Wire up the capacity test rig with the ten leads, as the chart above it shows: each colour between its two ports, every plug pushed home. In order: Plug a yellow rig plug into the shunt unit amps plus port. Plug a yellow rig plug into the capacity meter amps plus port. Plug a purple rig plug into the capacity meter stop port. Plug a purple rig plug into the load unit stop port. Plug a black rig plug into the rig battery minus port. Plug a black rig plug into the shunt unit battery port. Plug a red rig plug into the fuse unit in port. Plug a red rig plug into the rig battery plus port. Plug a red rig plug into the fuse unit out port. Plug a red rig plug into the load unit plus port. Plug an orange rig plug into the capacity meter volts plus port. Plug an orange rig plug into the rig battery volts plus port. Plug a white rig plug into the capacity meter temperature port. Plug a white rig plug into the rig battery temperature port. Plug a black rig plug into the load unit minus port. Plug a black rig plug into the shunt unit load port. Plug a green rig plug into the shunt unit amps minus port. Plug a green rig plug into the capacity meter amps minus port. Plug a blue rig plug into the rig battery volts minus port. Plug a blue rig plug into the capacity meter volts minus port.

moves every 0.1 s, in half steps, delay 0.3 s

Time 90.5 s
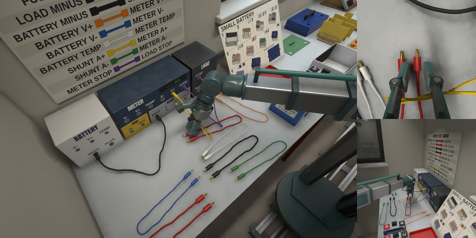C552 R502664362466592483460502591025e544609363

hold
hold
hold
R500500500500500500475
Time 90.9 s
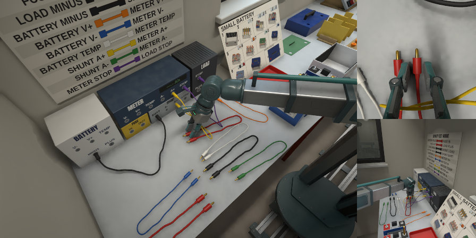C552 R502669362466592483460502591025e544613363

hold
hold
hold
hold
hold
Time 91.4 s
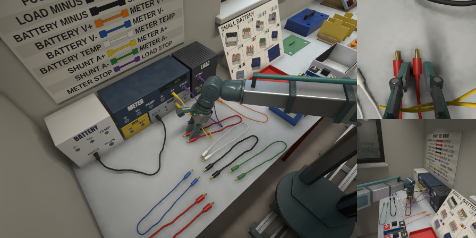C552 R502669361466592483460502591024e544614363

hold
hold
R500494500
R499480502
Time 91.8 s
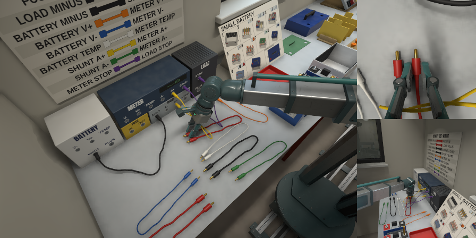C552 R502669361466592483460502591014e544614363

R500454504500504500500
R502426505500510500500
R504396506500520500500
R502374505500528500500
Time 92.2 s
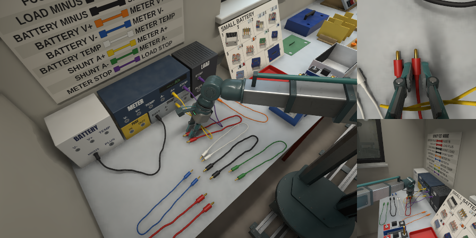C552 R502668362466592483460502591014e544613363

R499356502500536500500
R496348500500542500500
R486346497501548498500
R476348495501552498500
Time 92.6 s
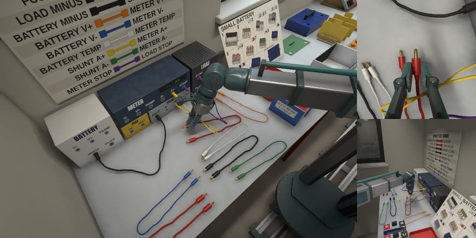C552 R503653362464592487469502595014e546602363

R457360490501554498500
R436376483500556500500
R414402474500556500500
R392428468500556500500
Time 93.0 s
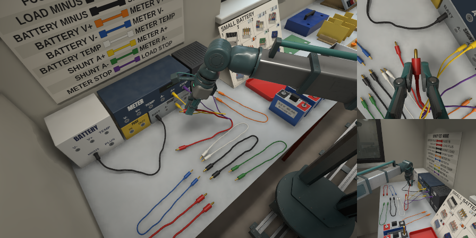C552 R500629362463593496493502600014e545582358

R378456467500554500500
R370484466500554500500
R367510467500552500500
R366534465500552500500
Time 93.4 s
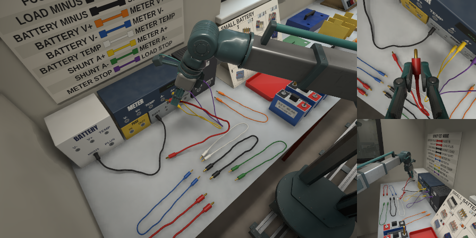C552 R487614358464593507523501597014e534567351

R373556468500550500500
R385576470500548500500
R402594476502544501500
R419612483502542501500
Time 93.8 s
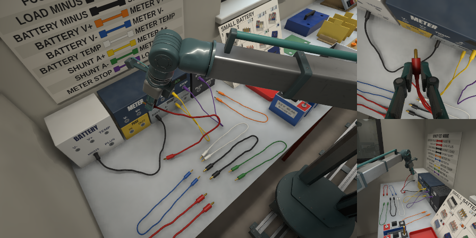C552 R467616354467593517548501587014e512566343

R437624491500538500500
R453636500500534500500
R469640508500528500500
R482640513
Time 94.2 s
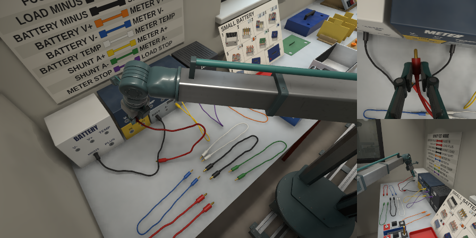C552 R451630350472593525568501574014e493577336

R489624511
R493600508
R494570504
R497540501
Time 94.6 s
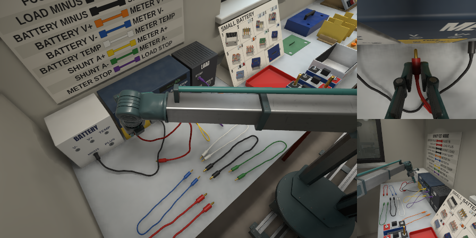C552 R446651351476593528577501563014e485595334

hold
R500506500
hold
hold
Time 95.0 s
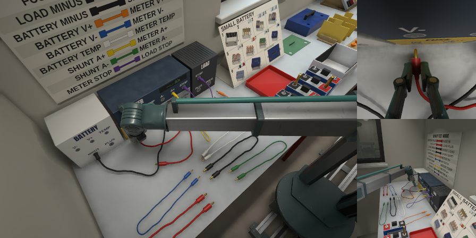C552 R445662352476593528578501563014e484607335

hold
R499500502
R498502506
R496502511
R495502513
R493502512
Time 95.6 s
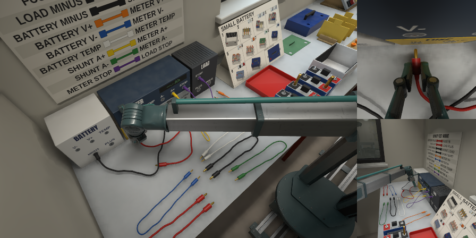C552 R445662352476593528578501563014e484608335

R491500512
R491500512
R491500514
R492502516
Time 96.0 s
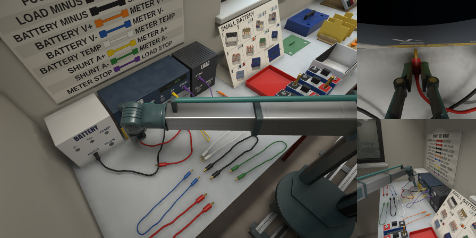C552 R445663354476593528578501563014e483608336

R491504518
R491506518
R491506518
R493506519
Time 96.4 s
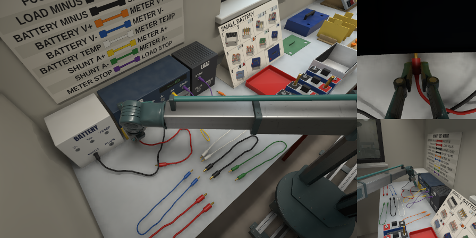C552 R444662355476593528578501563014e482608338

R492506522
R490506526
R489506530
R488506532
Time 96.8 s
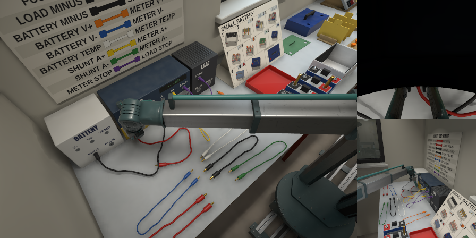C552 R443662356476593528577501563014e481608339

R489504530
R488504532
R499502502500500500500 B500500500
hold
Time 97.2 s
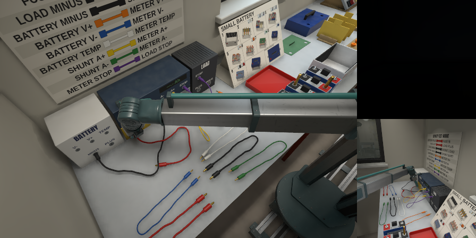C552 R442662357476593527577501564014e480608341

hold
hold
hold
hold
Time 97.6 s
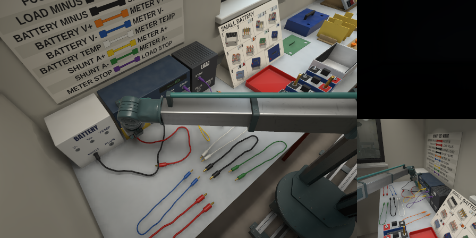C552 R442662357476594526577502564014e480608341

R500500500500500500500 B500500500
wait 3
R499500502500500500514
R499500502500500500511
hold
hold
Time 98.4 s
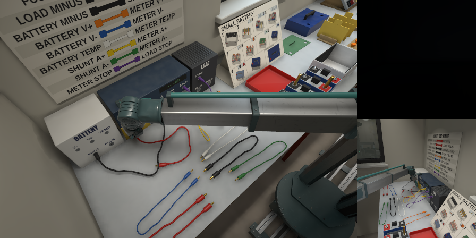C552 R442662357476594526577502564014e480608341

R501496498
R507476492
R514456484502498501500
R528444472502488501500
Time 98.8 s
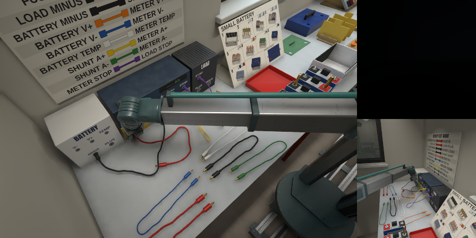C552 R442662358476594526577502564025e480608341

R540448462502476501481
R550464451500460500500
R558478443500450500500
R564488436499442502500
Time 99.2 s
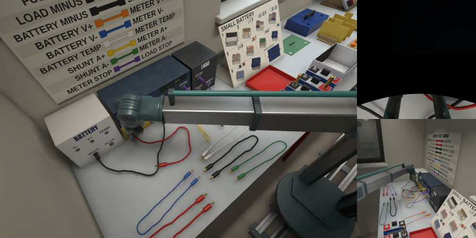C552 R443657356476593526576502565025e482603339

R569494434499436502500
R571500435499434502500
R569504436499434502500
R566508437499434502500
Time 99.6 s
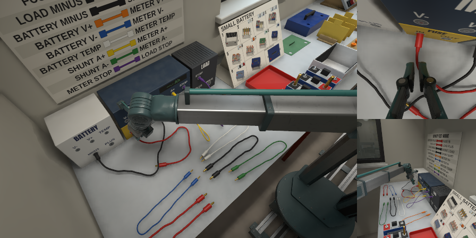C552 R452653348470593520560502580002e493599335

R564510438499434502500
R560514441499436502500
R556518448499438502500
R549522454499446502500
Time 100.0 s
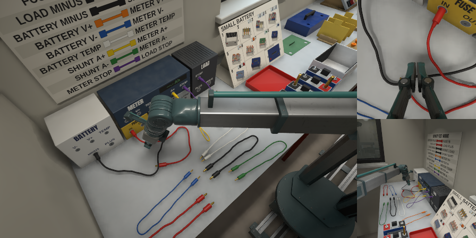C552 R463653338464593509529502596002e507600331

R541522464499456502500
R528518476500470500500
R516510487500484500500
hold
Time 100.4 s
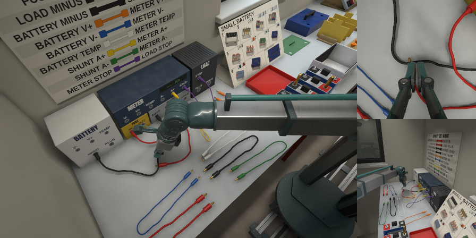C552 R472655329462593496496502600002e517602330

hold
hold
R500502500500500500523
R502514501
